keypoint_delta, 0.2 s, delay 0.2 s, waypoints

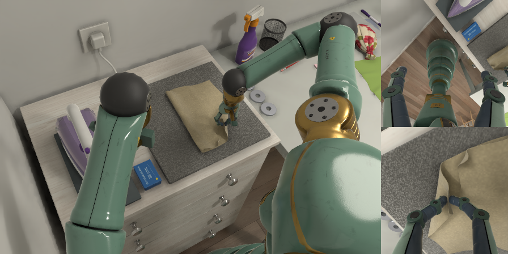R 148 790 566, 0 100 0, -98 0 -20, 0, tips 0 -1 96, 0 10 96. L -64 534 296, 0 100 0, 27 0 96, 83, tips 0 50 96, 0 -49 97. Camera 1642, 5 82 57, 100 -6 0

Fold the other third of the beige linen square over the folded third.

R468499486497500510506500491t500514492i500479490 L500500500500500500500500500
